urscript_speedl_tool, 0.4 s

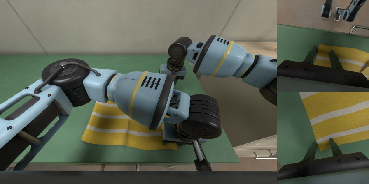R 154 412 377, -3 100 0, -100 -2 10, 44. L 126 412 98, -2 100 -1, -100 -2 8, 44. Base. Head 0 51. Camera 1245, 0 78 63, 100 0 0

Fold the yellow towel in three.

speedl(in_tool([0.000, 0.000, 0.000, 0.00, 0.00, 0.00]), a=5) # right
rq_move(153) # right
speedl(in_tool([-0.002, -0.002, 0.008, 0.00, 0.00, 0.00]), a=5) # left
rq_move(153) # left
set_base([0.000, 0.000, 0.000])
set_head([0.00, 0.00])
